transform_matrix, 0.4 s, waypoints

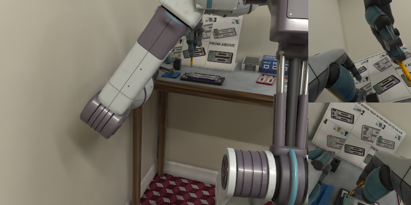R 635 249 935, 4 0 -100, 95 -31 4, 0, tips 22 47 152, 24 70 154, 9 56 79. L 707 349 905, 88 -31 -36, -41 -10 -91, 12, tips 22 -35 154, 23 -82 155, 9 -54 92. Base. Camera -817 214 1254, 92 13 -37, 15 -99 3
right matrix: 0.313 0.949 0.037 0.635 0.950 -0.313 0.000 0.249 0.011 0.035 -0.999 0.935; gripper: 0.000; thumb: 0.022 0.047 0.152; index: 0.024 0.070 0.154; middle: 0.009 0.056 0.079
left matrix: -0.246 -0.408 0.879 0.707 -0.945 -0.102 -0.312 0.349 0.217 -0.907 -0.360 0.905; gripper: 0.012; thumb: 0.022 -0.035 0.154; index: 0.023 -0.082 0.155; middle: 0.009 -0.054 0.092
base: 0.000 0.000 0.000

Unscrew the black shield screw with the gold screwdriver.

right matrix: 0.061 0.998 0.031 0.637 0.998 -0.062 0.022 0.248 0.024 0.029 -0.999 0.933; thumb: 0.025 0.064 0.146; index: 0.027 0.054 0.148
left matrix: -0.244 -0.410 0.879 0.707 -0.945 -0.102 -0.310 0.349 0.216 -0.907 -0.363 0.905; gripper: 0.013; middle: 0.009 -0.054 0.093
